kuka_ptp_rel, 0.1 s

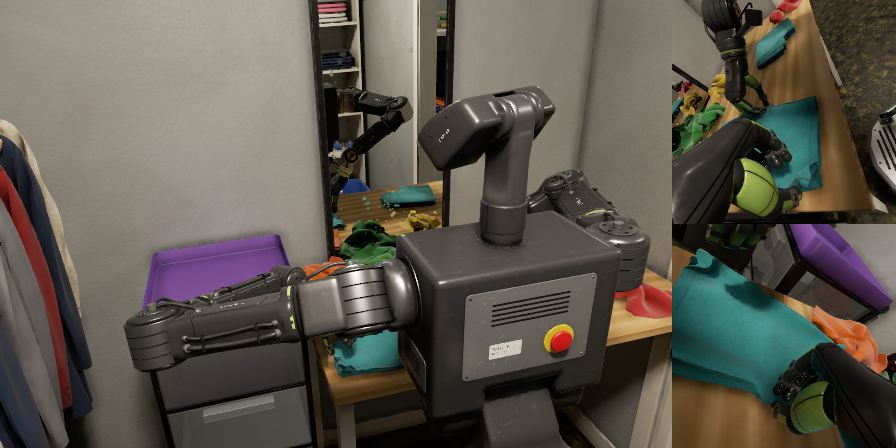R joints 91 27 -121 103 57 -26 38, 443 -2 817, 1 1 -100, 50 87 1, 4, tips 15 36 124, 21 55 125, 4 55 124, -12 58 121, -28 60 109. L joints 52 77 -70 131 84 -47 -19, 326 198 877, 0 0 -100, -37 93 0, 30, tips 15 -24 125, 21 -69 125, 4 -70 125, -13 -69 122, -28 -72 109. Torso joints 408. Base. Camera -602 375 1580, 90 -18 -40, -22 -97 -6

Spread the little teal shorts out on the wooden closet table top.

R: PTP_REL {A1 0.59, A2 0.14, A3 0.04, A4 0.43, A5 0.57, A6 -0.19, A7 -0.17}
R: GRIP(8.1)
